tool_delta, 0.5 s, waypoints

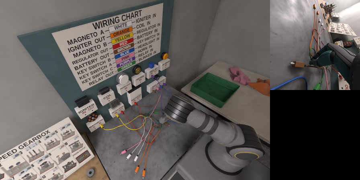R 115 778 464, -17 94 30, -87 0 -50, 0, tips 13 33 106, 14 45 106, 5 37 62. Base. Camera 800, -6 69 72, 100 8 0

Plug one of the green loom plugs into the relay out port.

R490500473t504533483i506468482m500500497
